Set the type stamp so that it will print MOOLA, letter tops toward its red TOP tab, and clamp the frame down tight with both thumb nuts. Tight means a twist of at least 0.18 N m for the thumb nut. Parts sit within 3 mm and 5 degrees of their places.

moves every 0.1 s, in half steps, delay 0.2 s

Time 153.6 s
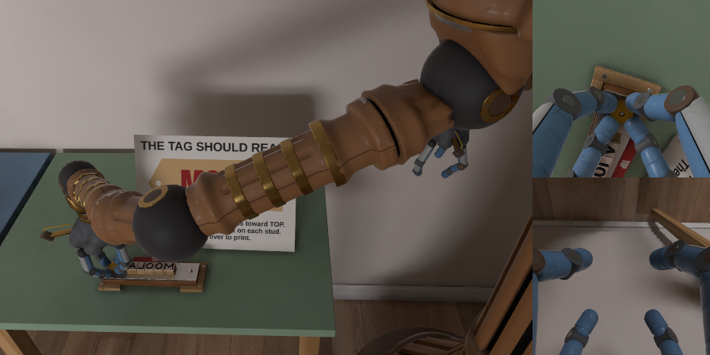C541 R609716512489599512430484570090t500445679i554500679m500555679r446500679e720649522 L395729434500600500413500549020t500521678i520499679m499481677r480500679e461618363

Lt500501500i501501500
hold
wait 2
L507474505500502502500t500504499i504500500m500497500r497500500e495484495
L512450512503502504500t500506500i506500500m500495501r494500500e493470483
L523430526504504509500t500505500m500494501
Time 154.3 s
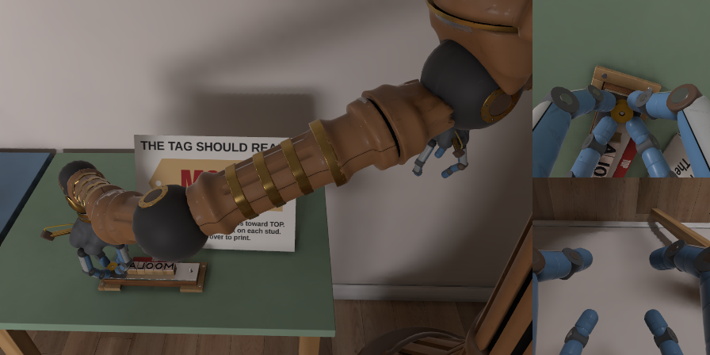C541 R609716512489599512430484570090t500445679i554500679m500555679r446500679e720649522 L396727434500600500414500550025t500524679i523500679m500479677r478500679e461616362

L536422540506504513500t500502501
L542412554507506515500
L545404561507508515500t500499500e491454485
L548402565506506513500e489450496
L548402565506506511500e489454504
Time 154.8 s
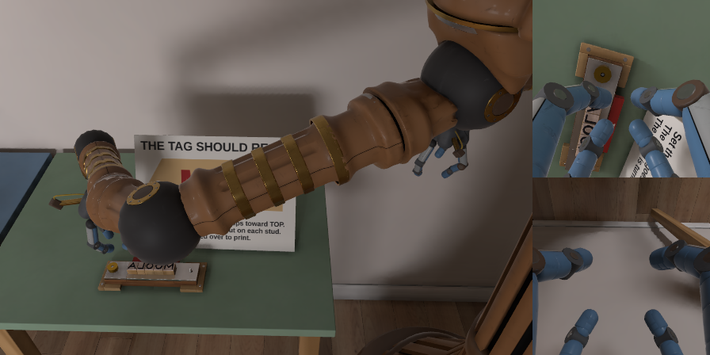C541 R609716512489599512430484570090t500445679i554500679m500555679r446500679e720649522 L404704447487599506417486554035t500528679i528500679m500473678r472500679e460605353

L548404567505508507500m500499501e487458517
L547406569505508505500m500499500e484458527
L547408573503506506500e483458540
L548412579503506504500e481460554
L551420582500508502500e481464566
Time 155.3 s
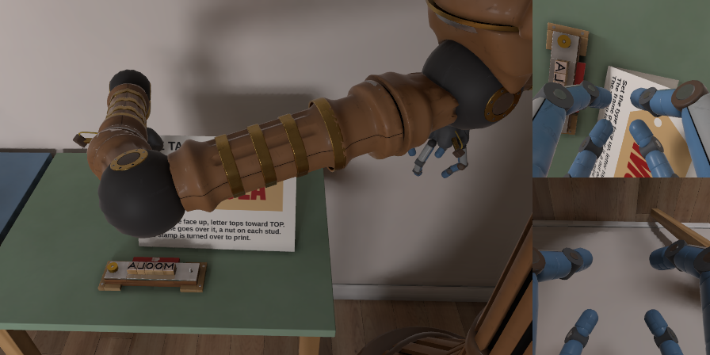C541 R609716512489599512430484570090t500445679i554500679m500555679r446500679e720649522 L415680464479597511422477558036t500528679i528500679m500472679r472500679e456592358

L552430588500508500500e483464574
L554446596500506498500
L557466602497506496500
L559494603495506497500
L559520601493506497500e501506620
